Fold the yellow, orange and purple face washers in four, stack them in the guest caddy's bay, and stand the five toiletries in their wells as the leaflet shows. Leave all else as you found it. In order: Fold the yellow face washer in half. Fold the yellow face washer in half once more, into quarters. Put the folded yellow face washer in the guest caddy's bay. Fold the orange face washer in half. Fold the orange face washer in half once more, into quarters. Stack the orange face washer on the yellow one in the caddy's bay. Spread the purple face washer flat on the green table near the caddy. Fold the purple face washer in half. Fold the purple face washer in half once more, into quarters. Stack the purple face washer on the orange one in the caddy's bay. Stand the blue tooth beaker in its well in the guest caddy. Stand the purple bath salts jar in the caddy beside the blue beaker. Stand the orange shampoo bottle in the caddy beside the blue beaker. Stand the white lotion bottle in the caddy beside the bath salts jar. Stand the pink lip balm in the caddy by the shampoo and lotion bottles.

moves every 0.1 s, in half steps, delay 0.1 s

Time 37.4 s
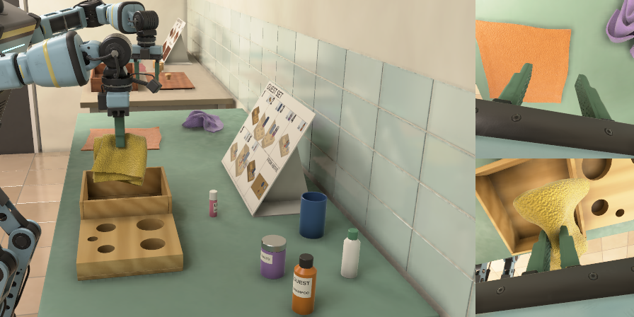C519 R431596555499600501520501402013e355555552 L414596752500600500600500500060e354540800

hold
hold
hold
hold
R499512502
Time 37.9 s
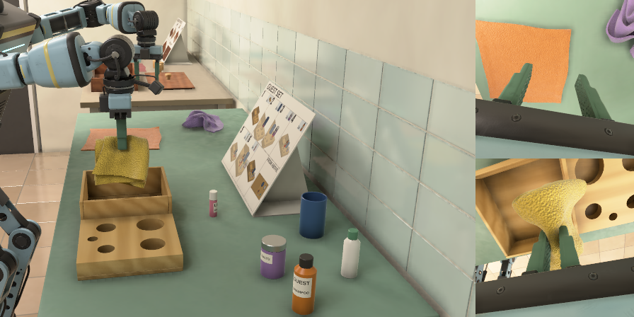C519 R432596553500600500521500402013e356554553 L414596752500600500600500500060e354540800

R499528504
R499552507500498500500e495516493
R498570512e495524493
R498574516498498499500e492528494
R495572522497498498500
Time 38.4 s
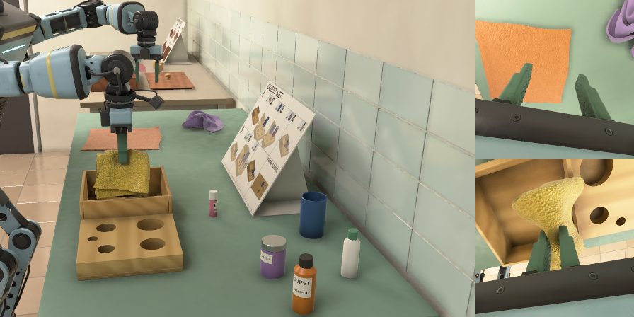C519 R432607554500600500521500402013e355558552 L414596752500600500600500500060e354540800

R493568528492500497500
R491560534490500497500
R490552538487500497500
R492550539487500497500
R493546538487500497500
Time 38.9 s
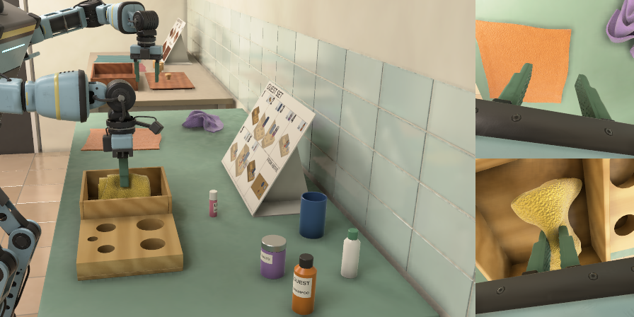C519 R430624563502600492521492403013e353565551 L414596752500600500600500500060e354540800

R492544532488500498500
R495538526490500497500
R495530522491500498500
R495520516494500498500
R497514510496500499500
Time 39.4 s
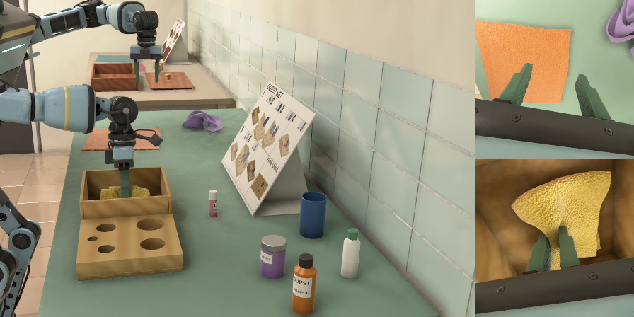C519 R428635571504598482521482404013e355570553 L414596752500600500600500500060e354540800

Re502496501
hold
hold
hold
R500500500500500500510 L502502484500502500500
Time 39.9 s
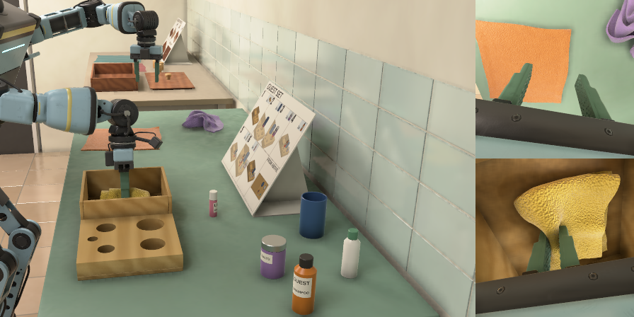C519 R428637573504598481522480404013e355570554 L414596752500600500600500500060e354540800

R500500500500500500527 L506504464500506500500
R501500498 L511506437500510500500
R501496498 L516508413500512500500
R501482498 L517510398500514500500
R500464500 L518510394500514500500e556496429
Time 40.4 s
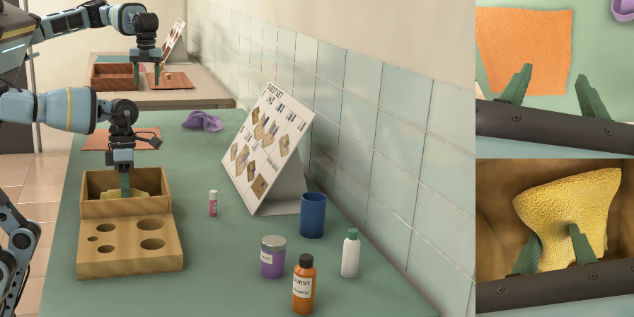C519 R428636573504598481522480404040e355570554 L416597739500600500600500493060e361540793

R500438497507502501500 L518510394500514500500e552494424
R500416497513500503503 L516512396501514498500e548496420
R497410500521496506500 L515510400501514498500
R491416511525490507503 L515508410498514499500
R479438537519480505500 L511506437498510499500
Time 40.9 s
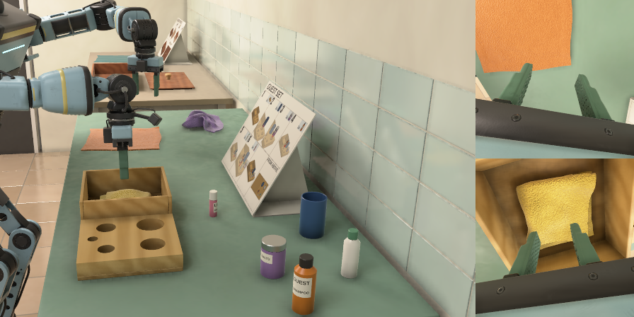C519 R428619572502599490523490403043e354564551 L420600710500600501598500480060e374539771

R466460565510468503503e497484495 L506504467
R456476585503460502500e498488499 L503500487
R451484594500456503503e505494504
R451488597502454501500e511498509
R450490596500454500504e516500515
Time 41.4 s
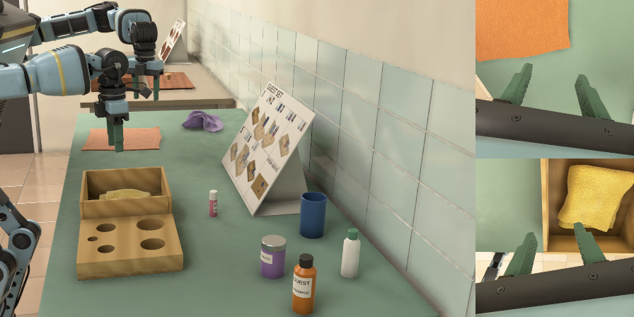C519 R419607590500600500551500414052e353560550 L422600701500600500597500476060e377540763

R450486598500454500500e521496522
R450490598502454501503e527496527
R450492596500454503500
R450488596500454500500
R454486594500456500500
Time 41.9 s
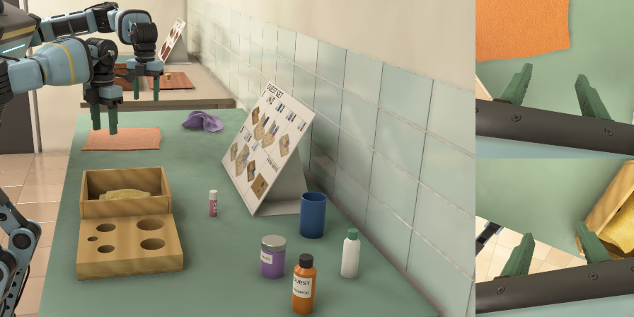C519 R405605617500600500583500444059e359560556 L422601701500600500597500476060e377540763

R456490585500460500500
R468492564502470501500
R481494541502482501500
R489496520500492500500
R496498505500498500500
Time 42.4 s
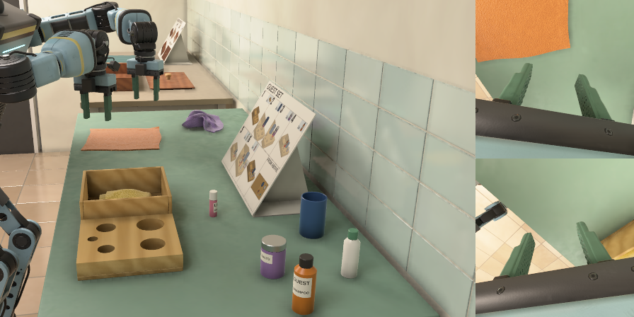C519 R396602637500600500596500474059e367559566 L422600701500600500597500476060e377540763

R500500500
hold
B500500501
B499502509
B497506524
L499500502 B496510541
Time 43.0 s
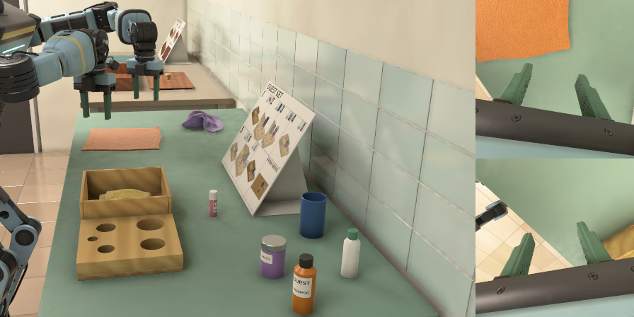C519 R395602639500600500597500475059e369559567 L421600702500600500597500477060e376540765

B494514554
B493516562
B492517566
B492516565
B493514559
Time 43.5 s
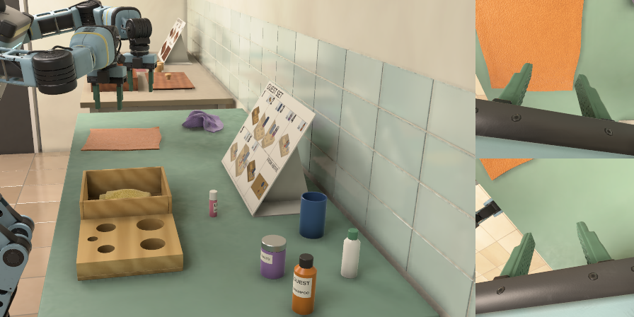C519 R397602670500600500600500496059e385559594 L409601737500600500600500497060e353540789

B495511549
B496508534
B498504518
hold
hold
